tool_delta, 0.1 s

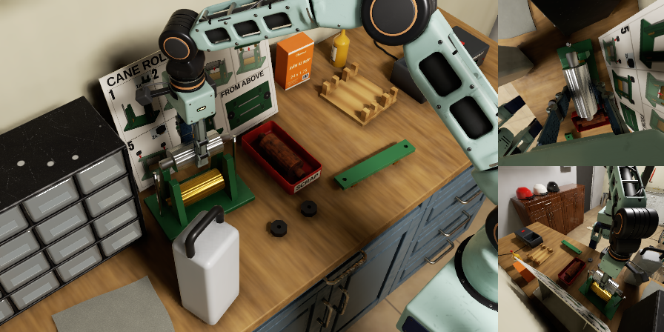R -100 870 757, 0 100 0, -54 0 84, 48. Base. Camera 1876, 1 77 63, 100 -1 0

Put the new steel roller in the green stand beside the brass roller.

R499500506500500500490
